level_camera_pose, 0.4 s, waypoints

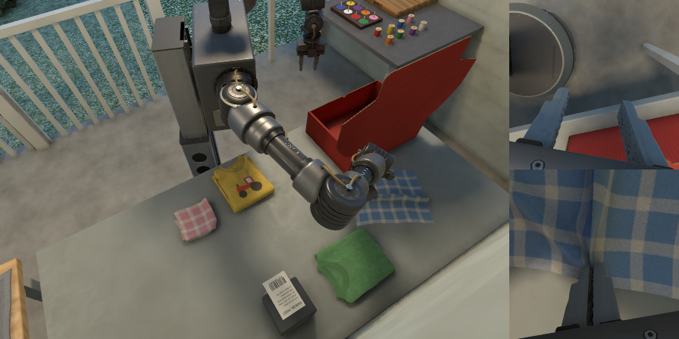R 342 959 542, 19 98 11, 32 4 -94, 2. L 193 806 1102, -1 100 -1, 100 1 3, 50. Base. Camera 1777, -4 82 58, 100 5 0
R585740386519598511532504406002 L548702526499600499600501503050 B500500500

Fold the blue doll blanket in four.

R581740385518598511533505406000 L548701526
